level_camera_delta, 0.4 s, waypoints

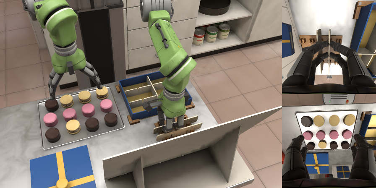R -201 619 581, 0 100 0, 95 0 32, 126, tips 18 -74 147, 18 74 147, -18 74 147, -18 -74 147. L 97 708 503, 0 100 0, -31 0 95, 0, tips 19 7 146, 18 -6 146, -18 -5 146, -18 7 146. Base. Camera 1630, 1 75 67, 100 -1 0

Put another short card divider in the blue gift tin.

L500478500500500500500t500477486i500531479m500531479r500469479 B500500500
